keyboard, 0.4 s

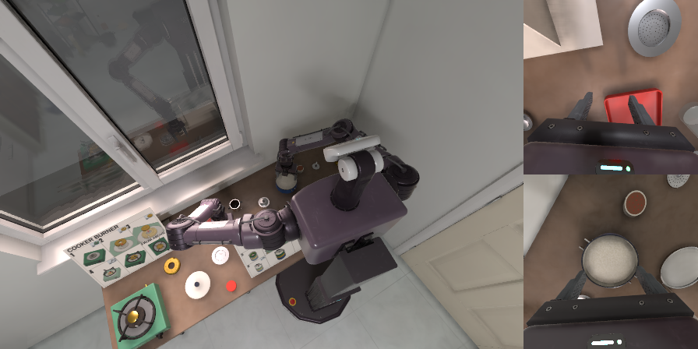R 41 1237 724, 0 100 0, 97 0 -26, 92. L -298 1278 443, 0 100 0, -97 0 -24, 66. Base. Camera 2118, -7 85 51, 100 8 0

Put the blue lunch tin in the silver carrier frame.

R> f10 w1 q1
